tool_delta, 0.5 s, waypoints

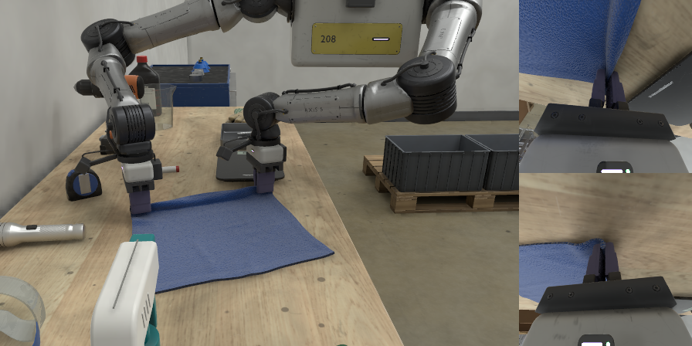R -244 393 847, 0 100 0, -36 0 93, 5. L 11 392 952, 0 100 0, -36 0 93, 7. Base. Camera 416, 0 35 94, 100 0 0

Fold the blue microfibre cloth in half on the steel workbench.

R501478454495500500495 L500478455495499500499 B500500500
